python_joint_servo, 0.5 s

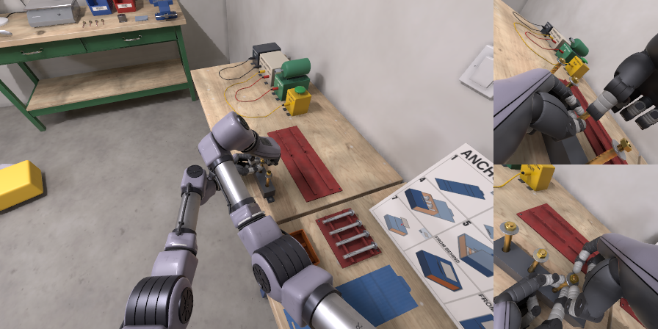R joints 54 -19 50 -49 -103 82, 654 -191 897, 0 0 -100, 19 -98 0, 11, tips 16 29 108, 22 64 110, 5 44 72, -11 41 64, -27 38 58. L joints 52 -19 32 72 -51 -4, 663 -182 870, -24 -96 -16, -97 25 0, 4, tips 15 -37 124, 21 -57 125, 5 -56 125, -12 -41 61, -27 -39 55. Torso joints 350. Base. Head -16 52. Camera 233 -20 1457, 60 -17 -78, -27 -96 0
right.servo_j([0.938, -0.324, 0.875, -0.858, -1.794, 1.432])
right.gripper.move(0.011)
right.move_thumb(0.016, 0.029, 0.108)
right.move_index(0.022, 0.064, 0.110)
right.move_middle(0.005, 0.044, 0.072)
right.move_ring(-0.011, 0.041, 0.064)
right.move_little(-0.027, 0.038, 0.058)
left.servo_j([0.916, -0.328, 0.566, 1.258, -0.889, -0.073])
left.gripper.move(0.004)
left.move_thumb(0.015, -0.037, 0.124)
left.move_index(0.021, -0.057, 0.125)
left.move_middle(0.005, -0.056, 0.125)
left.move_ring(-0.012, -0.041, 0.061)
left.move_little(-0.027, -0.039, 0.055)
torso.move(0.350)
base.move(0.000, 0.000, 0.000)
head.move(-0.273, 0.902)

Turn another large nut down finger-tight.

right.servo_j([0.715, -0.267, 1.402, -0.497, -1.525, 0.370])
right.move_index(0.023, 0.065, 0.110)
right.move_middle(0.005, 0.044, 0.073)
right.move_ring(-0.012, 0.041, 0.065)
right.move_little(-0.027, 0.038, 0.059)
left.servo_j([0.914, -0.334, 0.564, 1.257, -0.885, -0.073])
left.gripper.move(0.000)
left.move_thumb(0.016, -0.044, 0.122)
left.move_index(0.021, -0.054, 0.124)
left.move_middle(0.005, -0.051, 0.124)
